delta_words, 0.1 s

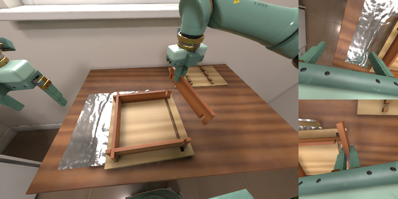R 116 245 313, 0 100 1, 95 0 31, 10. L -318 230 177, 0 100 0, 99 0 14, 110. Base. Head -10 50. Camera 376, 0 77 64, 100 0 0

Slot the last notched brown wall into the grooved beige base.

R left 10 down 1 near 18 cw 8 close 10 B500500500 E501500
